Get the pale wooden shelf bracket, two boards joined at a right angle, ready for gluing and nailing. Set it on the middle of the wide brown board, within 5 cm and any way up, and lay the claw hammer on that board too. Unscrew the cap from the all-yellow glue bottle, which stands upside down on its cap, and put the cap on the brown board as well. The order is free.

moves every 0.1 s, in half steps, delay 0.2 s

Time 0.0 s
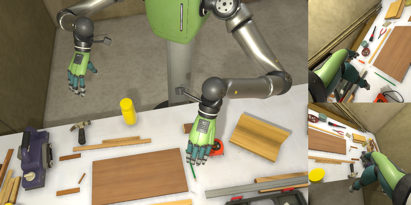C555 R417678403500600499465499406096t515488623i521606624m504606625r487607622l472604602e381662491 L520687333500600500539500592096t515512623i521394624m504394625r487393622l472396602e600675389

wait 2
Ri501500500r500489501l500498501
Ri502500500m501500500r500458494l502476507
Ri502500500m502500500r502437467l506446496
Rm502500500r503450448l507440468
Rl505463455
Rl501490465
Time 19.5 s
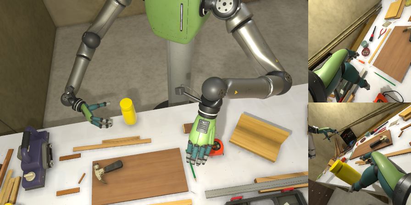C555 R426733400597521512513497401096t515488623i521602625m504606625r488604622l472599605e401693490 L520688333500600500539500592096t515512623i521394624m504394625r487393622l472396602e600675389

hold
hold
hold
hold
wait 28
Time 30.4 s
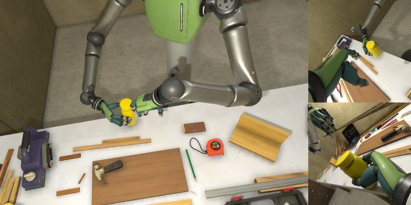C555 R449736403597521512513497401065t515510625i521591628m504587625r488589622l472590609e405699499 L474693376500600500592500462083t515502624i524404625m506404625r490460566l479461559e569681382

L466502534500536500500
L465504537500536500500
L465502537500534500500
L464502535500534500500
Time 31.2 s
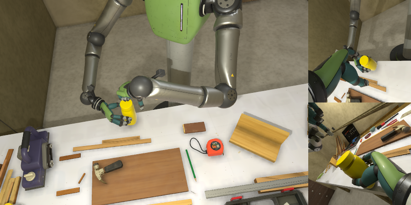C555 R449736403597521512513497401065t515510625i521591628m504587625r488589622l472590609e405699499 L458694391500600499561500420083t515502624i524404625m506404625r490460566l479461559e548680381

L471518527500536500500
L475522522500536500500
L480526517500536500500e465482501
L484528517500536500500e472472495
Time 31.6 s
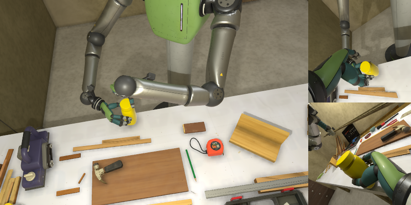C555 R449736403597521512513497401065t515510625i521591628m504587625r488589622l472590609e405699499 L451698399500600500533500406083t515502624i524404625m506404625r490460566l479461559e534678383

L487530514500534500500e474474495
L486528512500530500500e473474497
L488520508500524500500e477476497
L493512506500514500500e486482496
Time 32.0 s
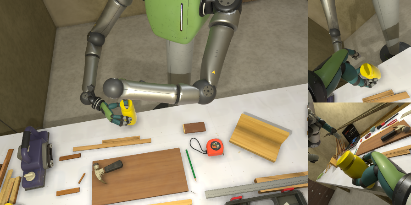C555 R449736403597521512513497401065t515510625i521591628m504587625r488589622l472590609e405699499 L448703403500600500509500400083t515502624i524404625m506404625r490460566l479461559e530674382

L497508503500508500500e494488498
Ri499486500 L499504502e499494497
hold
hold
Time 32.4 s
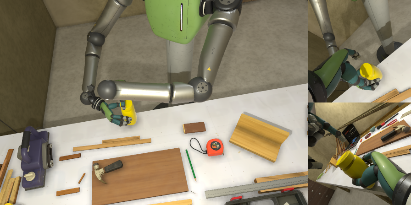C555 R449736403597521512513497401065t515510625i521591628m504587625r488589622l472590609e405699499 L446707405500600500496500400083t515502624i524404625m506404625r490460566l479461559e526670382

L500504500
L500512500
L502524501
L502532501
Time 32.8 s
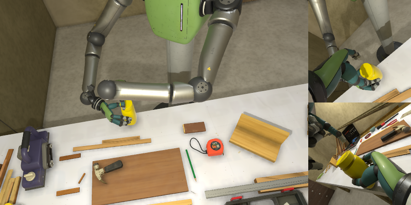C555 R449736403597521512513497401065t515510625i520591628m504587625r487589622l472590609e405699499 L446707405500600500496500400083t515502624i524404625m506404625r490460566l479461559e526670382

L501536498
L499536497
L498526499
L498514499
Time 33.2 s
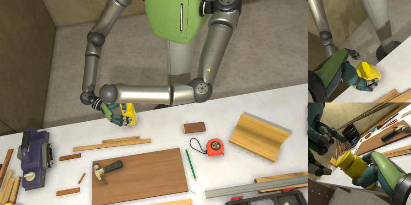C555 R449736403597521512513497401065t515510625i520591628m504587625r487589622l472590609e405699499 L447715405500600500496500400083t515502624i524404625m506404625r490460566l479461559e527673383

L498506499
hold
hold
Lt500497500i500503500m500503500
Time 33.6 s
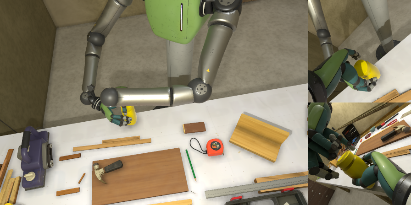C555 R449736403597521512513497401065t515510625i520591628m504587625r487589622l472590609e405699499 L446717405500600500496500400083t515502624i524404625m506404625r490460566l479461559e526674384

Lt500495500i500505500m500505500
Lt500495500i500505500m500505500
Lt500495500i500505500m500505500
Lt500495500i500505500m500505500
Lt500495500i500505500m500505500
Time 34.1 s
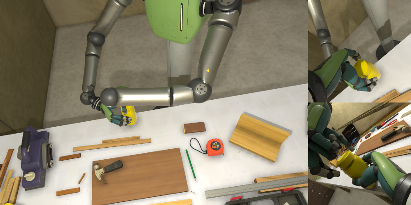C555 R449736403597521512513497401065t515510625i520591628m504587625r487589622l472590609e405699499 L446717405500600500496500400073t515497624i524409625m506409625r490460566l479461559e526674384

Rt502542489i500487500m501482497 Lt500495500i500505500m500505500
Lt500495500i500505500m500505500
Lt500496500i500505500m500505500
Lt500496500i500505500m500505500
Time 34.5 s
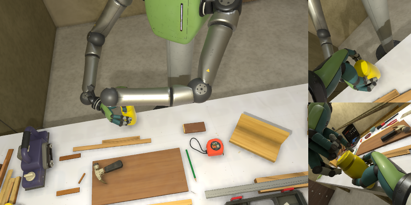C555 R449736403597521512513497401065t515510625i520591628m504587625r487589622l472590609e405699499 L446717405500600500496500400061t515491624i524415625m506415625r490460566l479461559e526674384

Ri500487500r500494500 Lt500501500i500505500m500505500
Li500505500m500505500
Lt500499500i500501500m501500500
Lt501482498i499506499m500506498r500499498l500500499
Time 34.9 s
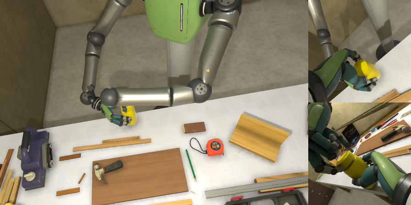C555 R449736403597521512513497401065t515510625i521591628m504587625r487588622l472590609e405699499 L446717405500600500496500400054t515490624i524421625m506421625r490460566l479461559e526674384

Lt502465493i499514498m500513496r500500497l500500497
Lt503456488i498521496m499520494r500500497l501500497
Lt503458488r500500497
Lt503457486i498523494m500522493r500500497l501499498
Li498523495r500500497l500499498
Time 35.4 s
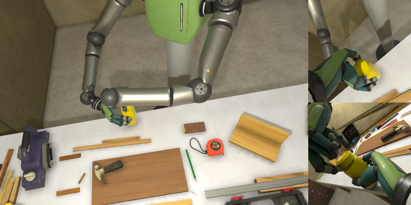C555 R449736403597521512513497401065t515509625i521591628m504587625r487588622l472590609e405699499 L446718404500600500496500400050t516487624i524422625m506422625r490460564l479461557e526674384

Lr500500497l500500498
Lr500500497l500500498
hold
L499500502502492501500r500499498l500499498
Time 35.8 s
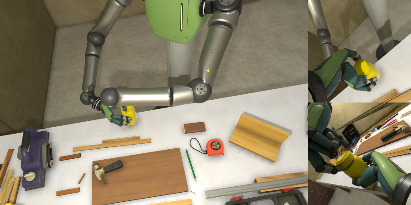C555 R449736403597521512513497401065t515509625i521591628m504587625r487588622l472590609e405699499 L446717405500600500497500400049t516486624i524422625m507422625r490460560l479460554e526674384

L499500502500480500500
L500500500500468500500
L501498498500460500500t506457486r500499499l500499499
L501498498499454502500
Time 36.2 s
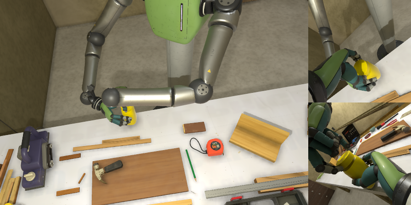C555 R449736403597521512513497401065t515509625i521591628m504587625r487588622l472590609e405699499 L446717405500600500504500400049t514486624i525423625m507422625r490459558l478459552e528675384

L498498499499454502500t513457487m498524493r499499499
L498500499500462500500t518457487m497525492r499499499
L499500497500472500500t522457487
Rt505543489i500488500m500483497 L498500495499482502500t525457486r500499499e518498494
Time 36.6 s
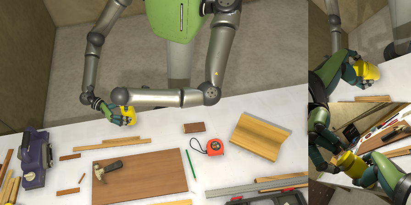C555 R448735403597521514514497401065t514509625i521591628m505587626r487588622l472590609e404699498 L446717404500600500534500406047t503485623i526425625m509420625r490458557l478458551e536678383

Lt527457486m496526491
Lt528457486i495520495
hold
L500500496498492499500
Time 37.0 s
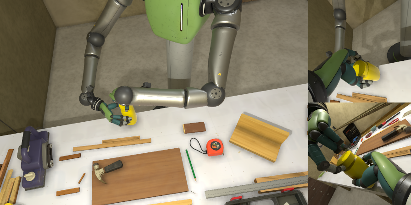C555 R448735403597521515516497401065t514509624i521591628m505587626r487588622l472590609e404699498 L446717404500600501544501410047t502485623i526425625m509420625r490457556l478458551e539679382

L499502497498484499500
R502502501 L497502497499476502500
L500502496499466502500t523455484i495521494
Rt506543489i499488500 L501500498500460500500t519455484m498523492
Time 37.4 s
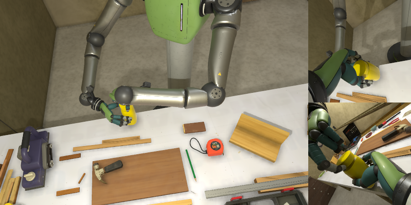C555 R448735403597521515516497401065t514509624i521591628m505587626r487588622l472590609e404699498 L446717404500600500547500412048t507486624i526425625m508421625r490457556l478458551e540679382

R498500499500504500500 L502500501500464500500t505455485i497524494m499518494
Re495494502 L499500502500474500500t497457486m500515495
R496500498 Lt493457487
Ri499489500r500497500 Lt492457487
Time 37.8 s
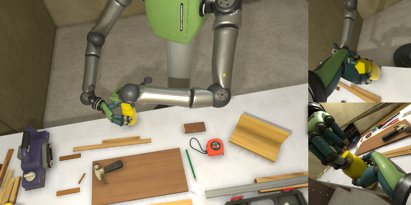C555 R449736404597521514515497401065t515509625i521590628m505587626r487587622l472590609e405699499 L446717402499600500567500426046t532486624i522423625m504427624r490457556l478458551e545681382

R498500499 Lt491457486i500523494
hold
L501500503500498500500t490460488i500521495m502514495
L501500503500488500500t490466492i500518497m502512497
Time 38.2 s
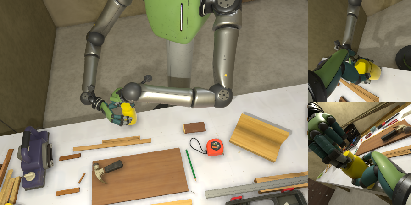C555 R449736404597521513514497401065t516509625i521590628m504587626r487587622l472590609e404699499 L445717402499600500572500430047t529486624i521422625m504426625r490457556l478458551e546681382

L501500503500476500500t491470493i500516497m502511497
L500500500500462500500t494473495i500514498m501511497
L501500498500452500500t497475495i500513498
L501500498500446500500t501477496i499512498m500512497
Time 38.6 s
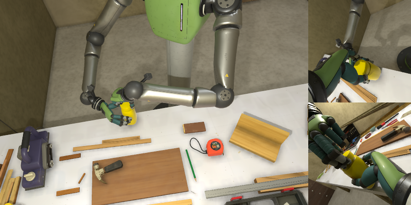C555 R449736404597521513513497401065t516509625i521590628m504587626r487587622l472590609e404699499 L446717402500600500578500438049t518487624i523422625m505423625r490457556l478458551e548682382

Rt503543489i500489500 L500500500500444500500t503478496i499511498m500511497
L500500500500444500500t503478497i498510499
L500500500498444499500t503479497
L499500502498444499500m500510498
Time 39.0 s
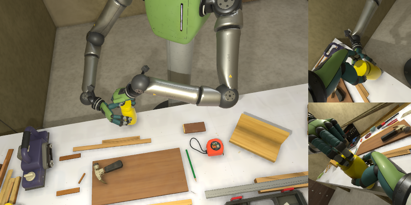C555 R449736403597521513514497401065t517509625i520591628m504587626r487587622l472590609e404698499 L447717401500600500597500478050t514488624i524423625m506422625r490457556l478458551e554686385

L499500502500444500500i499509499
L500500500500444500500t503479498
Rt502543489i500489500 L500500500500444500500
L499500502500446500500
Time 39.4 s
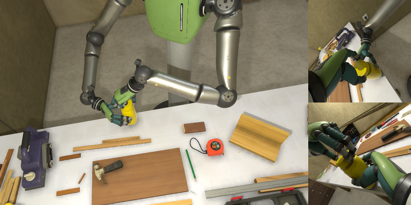C555 R449736404597521513514497401065t516509625i521591628m504587626r487587622l472590609e404698499 L447717401500600500599500515050t514488624i524423626m506422625r490457556l478458551e553690388

L499500502498444499500
L500500500499444497500t504480497
L500500500501444498500
L498500499500444500500e455514529
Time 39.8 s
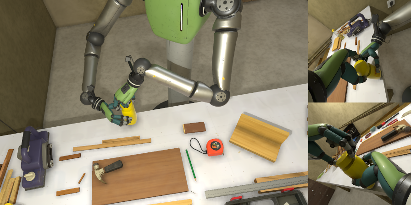C555 R449736404597521513514497401065t516509625i521591628m504587626r487587622l472590609e404698499 L449717400500600499581500558050t514488625i524422626m506422626r490457556l478458551e546697396

L497502501498444499500e453512528
L499502502499444497500
L499500502499448497500
L499500502500462500500
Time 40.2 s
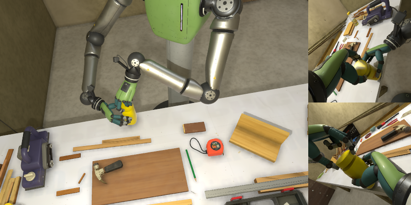C555 R449736403597521513514497401065t516509625i521591628m504587626r487587622l472590609e404698499 L450717400500600500554500584050t515488625i524422626m506422626r490457556l478458551e539700400

L499502502500476500500
L497500503501482498500e479490498
L493498506500484500500e476434433
L497500501500482500500e474390396
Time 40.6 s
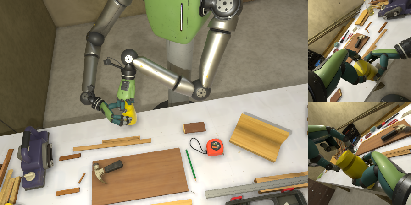C555 R449736404597521513514497401065t515509625i521591628m504587626r487587622l472590609e404698499 L450717401500600500526500597050t515488625i524422626m506422626r490457556l478458551e531702406

L503502497501480498500e473392415
L503502499503476497500t505481497m499511497e469408446
L503502499503476497500e466424466
L501502498501484498500e479456483
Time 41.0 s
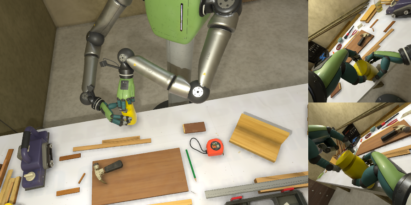C555 R449736404597521513514497401065t515509625i521590628m504587626r487588622l472590609e404698499 L450717402500600499510501599050t514487624i524422626m506421626r490457556l478458551e525680388

Lm500509498
hold
hold
Lt501490499i499505499m500505499
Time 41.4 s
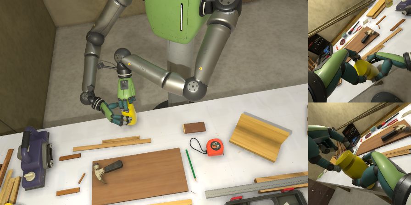C555 R449736404597521513514497401065t515509625i521590628m504587626r487588622l472590609e404698499 L451717401500600499500501600050t516487624i524422626m505422625r490457556l478458551e522674386

Lt499500500i500501500m500501500
Lt500501500i500499500m500499500
Lt501501500i500498500m500498500
Lt501501500i500498500m500498500
Lt501502500i500497500m500497500
Lt500507500i500491500m500492500r500500503l501502502
Ri500490500m499483497r501496500 Lt499510500i500488500m501488500r500501503l500501502
Lt499507500r500502507l501502506
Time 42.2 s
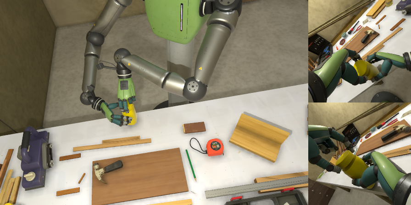C555 R449736403597521513514497401065t515509625i521590628m504587626r487588622l472590609e404698499 L451717401501600500500500600058t516491624i524418626m505418625r490457556l478458551e522674386

Lr500501504l500500504
Ll500501502
Lr500500502l500500502
hold
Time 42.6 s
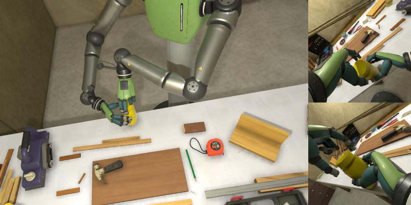C555 R449736403597521513514497401065t515509625i521590628m503587626r488587622l472590609e404698499 L451717401501600500500500600077t515499624i524407626m506407625r490459562l479460556e522674386

Lr500500502
Lr500500502l500500501
hold
Ll501500501
L500498500500510500500r500501501e505484489
L500498500500530500500l501501501e513462473
L500500500500552500500e531456463
L502502501503574499500e552458459
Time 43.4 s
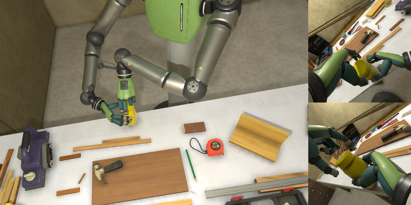C555 R449736403597521513514497401065t515509625i521590628m503587626r488587622l472590609e404699499 L450717401501600500507500600077t515499624i524407626m506407625r490460566l479460559e523670383

L502500501503588499500e573472461
L502498501502592501500e577476465
L499498502499594502500e574466468
L500498500501592503500e565460473
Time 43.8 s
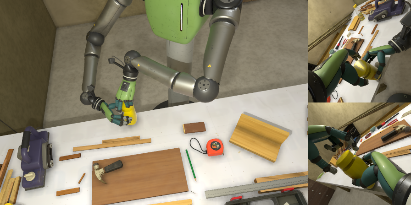C555 R449736403597521513514497401065t515509625i521590628m503587626r488587622l472590609e404699499 L450717401501600500553499585077t515499624i524407626m506407625r490460566l479461560e533664377

L500500500502592501500e555456478
L500500500502592501500e538448481
L499498497502586501500
L499496497502576501500
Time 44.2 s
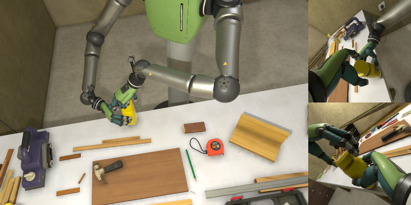C555 R449736403597521513514497401065t515509625i521590628m503587626r488587622l472590609e404699499 L448717401501600499598499522077t515499624i524407626m506407625r490460566l479461560e548653370

L498498499502566501500
L498500499502562501500
L497500497502562501500
L496498498502564501500e490546509
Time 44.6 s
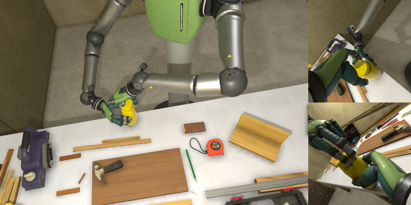C555 R449736403597521513514497401065t515509625i521590628m503587626r488587622l472590609e404698499 L447717401501600499594499466077t515499624i524407626m506407625r490460566l479461560e547644369

L500500500502572501500e480570516
L502502501500584500500
L500502500500590500500
L499500502500592500500
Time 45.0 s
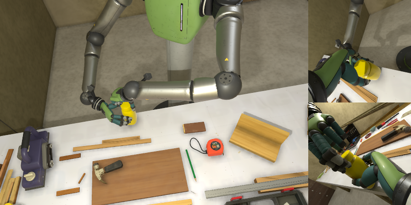C555 R449736403597521513514497401065t515509625i521590628m503587626r488587622l472590609e404698499 L446717402500600500570500428077t515499624i524407626m506407625r490460566l479461560e544653371

Ri499491500m501483497 L499500502500578500500
L499500502500560500500e442494519
L500500500498534499500
L499500497498514499500
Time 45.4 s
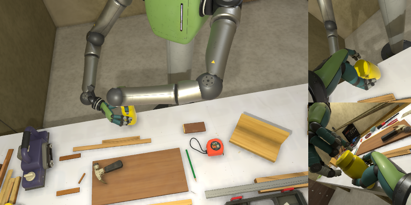C555 R449736403597521513514497401065t515509625i520591628m504587626r488587622l472590609e404698499 L446717404499600501512501401077t515499624i524407626m506407625r490460566l479461560e530657375

hold
hold
Lt500499500m500501500
Lt500495500i500504500m500505500
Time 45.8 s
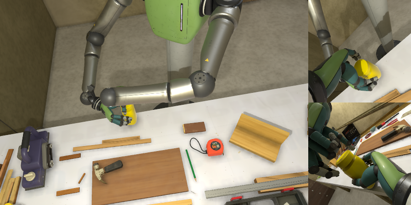C555 R449736403597521513514497401065t515509625i520591628m504587626r488587622l472590609e404698499 L446717405500600500496500400077t515499624i524407626m506407625r490460566l479461560e526656377

hold
Lt500495500i500504500m500505500
Lt500495500i500504500m500505500
Lt500495500i500504500m500505500
Lt500496500i500504500m500505500
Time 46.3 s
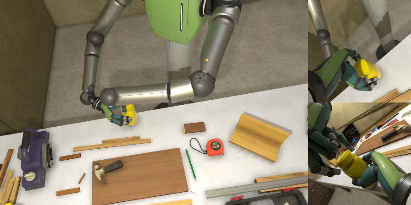C555 R449736403597521513514497401065t515509625i520591628m504587626r488587622l472590609e404698499 L446717405500600500496500400067t515494624i523412626m506413625r490460566l479461560e526656377

Lt500496500i500504500m500505500
Lt500496500i500504500m500505500
Lt500496500i500504500m500505500
Lt500501500i500505500m501500500
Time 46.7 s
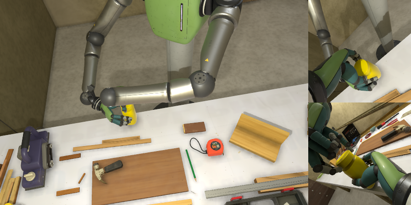C555 R449736403597521513514497401065t515509625i520591628m504587626r488587622l472590609e404698499 L446717404500600500496500400055t515489624i523418626m506420625r490460566l479461560e526656377

Li500505500
Lt500497500i500501500m500502500
Lt500489499i500502499m499505499r500499498l500499498
Lt501482498i500505499m499508498r500500497l500500497
Lt501481498i499508499m500509498r500500497
Li499509499m500510498r500500497l501500497
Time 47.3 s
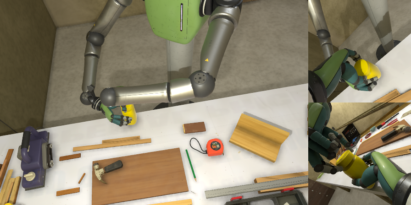C555 R449736403597521513514497401065t515509625i520591628m504587626r488587622l472590609e404698499 L446717404500600500496500400052t515488624i524420625m506421625r490460565l479461559e526656377

Lt501482498i499510499r500500497
Lr500500497l501499498
Li499509499r500500497l500500498
hold
